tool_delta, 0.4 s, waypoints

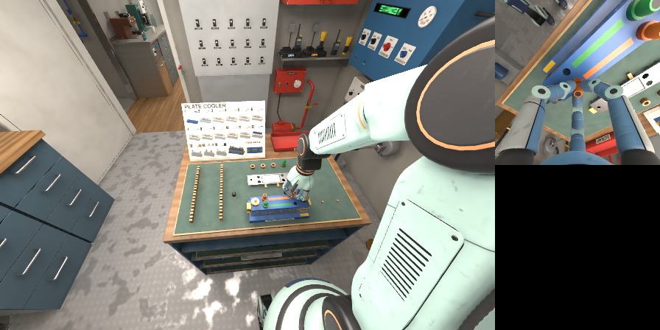R 187 562 343, 0 100 0, -38 0 92, 9, tips 0 -11 146, 11 7 146, -12 7 146. Base. Head -5 49. Camera 680, 0 75 66, 100 0 0

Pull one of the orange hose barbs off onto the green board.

R500501488500500500491t500511494i486492492m516491491 B500500500
